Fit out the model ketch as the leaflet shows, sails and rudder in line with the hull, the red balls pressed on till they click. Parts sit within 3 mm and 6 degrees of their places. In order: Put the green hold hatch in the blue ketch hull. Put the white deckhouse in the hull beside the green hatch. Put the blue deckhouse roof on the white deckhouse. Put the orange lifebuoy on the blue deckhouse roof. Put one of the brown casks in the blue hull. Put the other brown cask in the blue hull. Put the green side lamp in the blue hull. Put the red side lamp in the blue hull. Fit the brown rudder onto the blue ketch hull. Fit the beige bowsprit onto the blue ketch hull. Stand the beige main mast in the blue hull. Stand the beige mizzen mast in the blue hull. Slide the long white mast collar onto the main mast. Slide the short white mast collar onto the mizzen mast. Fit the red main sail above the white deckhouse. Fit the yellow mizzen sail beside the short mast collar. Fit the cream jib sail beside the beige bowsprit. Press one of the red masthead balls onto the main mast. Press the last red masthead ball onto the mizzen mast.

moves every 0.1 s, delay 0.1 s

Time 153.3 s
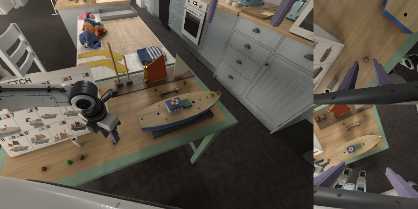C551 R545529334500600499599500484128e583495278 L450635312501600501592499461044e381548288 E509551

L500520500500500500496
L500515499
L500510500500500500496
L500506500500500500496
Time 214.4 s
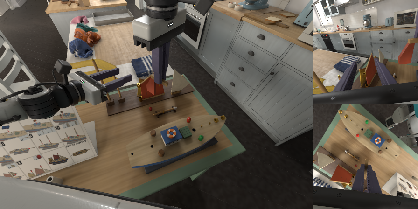C551 R500568329499600500436499423009e560498285 L465578354557531576580501440056e365545261 E509551

L486494505489501509500
L486493505489501509500
L486491504488502509500
L486491504487502509500
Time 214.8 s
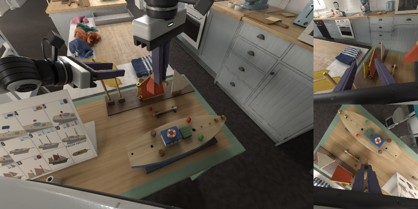C551 R500568329499600500436499423009e560498285 L460575356553547570579502439056e365542262 E509551

R499500498500498500500 L486491504487502509500e506495516
R497501494500495500500 L486492504488502510500
R494503489500490500500 L485491504488501510500
R491505484500486500500 L484492503488501509500
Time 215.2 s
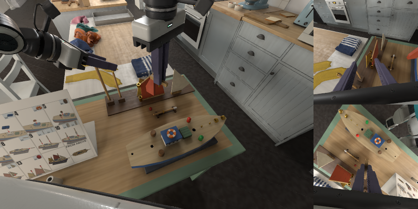C551 R499569327499600500440500420009e561497285 L452571359546568556577501436056e368540271 E509551

R489506482500483500500 L483493504489503509500
R488506482500482500500e499498499 L482496505491506509500
R488506482500483500500e498498499 L480499505493509509500
R488507481500483500500e498500500 L479501505494510509500
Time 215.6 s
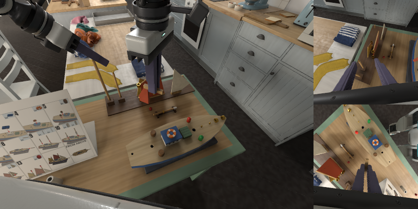C551 R494571320499600500463500407009e560497284 L445569360540582542572500431056e373539279 E509551

R488507480499482500500e498501501 L478501505494511508500
R488507480499482500500 L478502505494511508500
R488508480500483500500 L477502505494511508500
R488509480500483500500 L477501504494511508500
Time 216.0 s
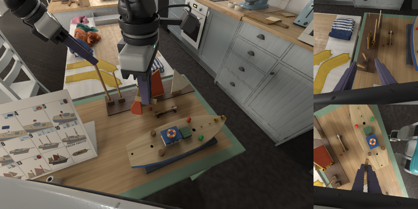C551 R489574311500600500489500401009e559497285 L435569362535590527559501419056e377537285 E509551

R487512478500483500500 L478502504494511508500e512491514
R485517476500484500500 L479503505495511509500
R484521474500484500500 L484507505496510507500
R483522473500484499500 L493515504498507504500
